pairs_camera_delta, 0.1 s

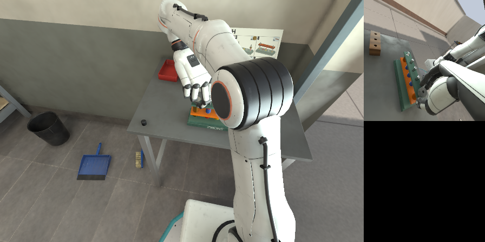R 60 -92 675, 0 63 78, 56 65 -52, 36, tips 22 38 177, 34 95 178, 9 96 178, -14 57 92, -30 54 81. Base. Camera 597, 0 -63 -78

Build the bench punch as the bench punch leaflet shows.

position x=+0 y=-5 z=-6 rotation rx=+0.0 ry=-0.1 rz=-0.2 grip=+1 thumb thumb_x=+0 thumb_y=+0 thumb_z=+0 index index_x=+0 index_y=-1 index_z=+0 middle middle_x=+0 middle_y=+0 middle_z=+0 ring ring_x=+0 ring_y=+0 ring_z=+2 little little_x=+1 little_y=+0 little_z=+2 | base forward=+0 left=+0 turn_left=+0.0
